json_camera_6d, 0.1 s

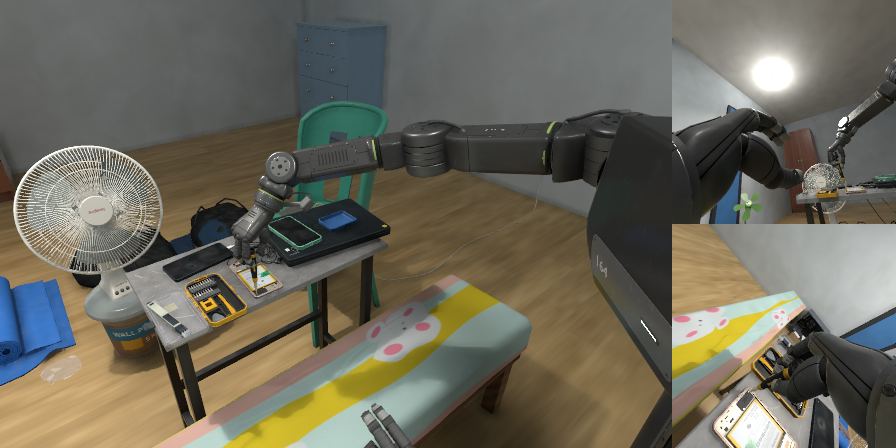R -174 77 871, -6 87 49, -67 33 -66, 5, tips 13 31 104, 20 48 105, 4 49 104, -8 36 46, -19 35 42. L 59 262 530, -43 -28 86, 43 77 47, 41, tips 12 -13 105, 20 -66 106, 5 -66 105, -8 -34 55, -18 -33 50. Camera 602, 0 -87 -50
{"right": {"position": [-0.174, 0.077, 0.871], "rotation": [0.736, 0.376, -0.563, -0.674, 0.327, -0.662], "gripper": 0.005, "thumb": [0.013, 0.031, 0.104], "index": [0.020, 0.048, 0.105], "middle": [0.004, 0.049, 0.104], "ring": [-0.008, 0.036, 0.046], "little": [-0.019, 0.035, 0.042]}, "left": {"position": [0.059, 0.262, 0.530], "rotation": [0.795, -0.570, 0.208, 0.432, 0.772, 0.467], "gripper": 0.041, "thumb": [0.012, -0.013, 0.105], "index": [0.020, -0.066, 0.106], "middle": [0.005, -0.066, 0.105], "ring": [-0.008, -0.034, 0.055], "little": [-0.018, -0.033, 0.050]}}

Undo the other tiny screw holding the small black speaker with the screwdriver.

{"right": {"position": [-0.173, 0.073, 0.870], "rotation": [0.499, 0.471, -0.727, -0.864, 0.210, -0.457], "gripper": 0.000, "thumb": [0.014, 0.045, 0.099], "index": [0.018, 0.039, 0.101], "middle": [0.005, 0.040, 0.100], "ring": [-0.008, 0.035, 0.047], "little": [-0.018, 0.035, 0.042]}, "left": {"position": [0.060, 0.262, 0.530], "rotation": [0.795, -0.569, 0.209, 0.431, 0.773, 0.466], "gripper": 0.041, "thumb": [0.012, -0.013, 0.105], "index": [0.020, -0.066, 0.106], "middle": [0.005, -0.066, 0.105], "ring": [-0.008, -0.034, 0.055], "little": [-0.018, -0.033, 0.049]}}
